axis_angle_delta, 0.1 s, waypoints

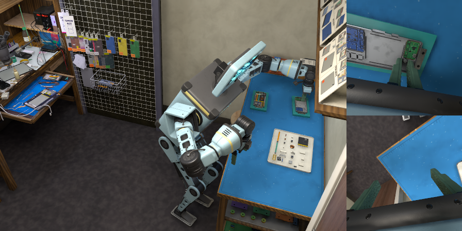R 389 -212 1057, 0 0 -100, 0 100 0, 110. L 413 677 889, 0 0 -100, -42 91 0, 12. Base. Camera 850 -1358 2329, -47 60 -65, 79 61 0

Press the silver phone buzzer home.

right position: 0.0 -0.1 0.1
left position: 0.1 0.0 0.4; rotation: -0.40 -0.11 0.91 0.2
base: -0.1 0.0 0.0
